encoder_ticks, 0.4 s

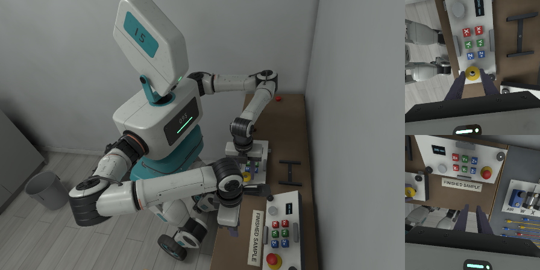R joints 128 42 -120 97 -63 84 28, 468 -230 169, 0 0 -100, 32 -95 0, 23. L joints 93 20 -89 108 -87 91 16, 379 29 69, 0 0 -100, 95 31 0, 44. Torso joints 245. Base. Camera 664 -516 868, -48 57 -67, 84 53 -16
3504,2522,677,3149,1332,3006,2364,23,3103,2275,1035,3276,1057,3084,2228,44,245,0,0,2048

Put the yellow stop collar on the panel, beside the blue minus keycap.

3504,2522,677,3149,1332,3006,2364,23,3091,2275,1025,3278,1042,3074,2229,35,245,0,0,2048
